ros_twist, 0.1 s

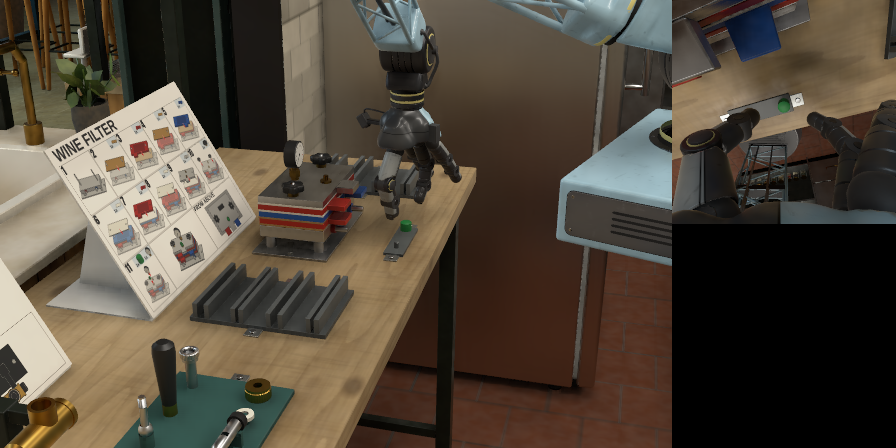R 606 -129 67, 0 0 -100, -3 -100 0, 65, tips 0 -45 176, 30 122 159, 0 42 178, -30 125 157. Camera -209 1205 684, 54 -74 -39, -81 -58 -2

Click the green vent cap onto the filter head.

twist: {linear: {x: 0.000, y: 0.000, z: 0.000}, angular: {x: 0.00, y: 0.00, z: 0.00}}
gripper: {position: 0.065}
thumb: {thumb_x: 0.000, thumb_y: 0.000, thumb_z: 0.000}
index: {index_x: 0.000, index_y: 0.000, index_z: 0.000}
middle: {middle_x: 0.000, middle_y: 0.000, middle_z: 0.000}
ring: {ring_x: 0.000, ring_y: 0.000, ring_z: 0.000}
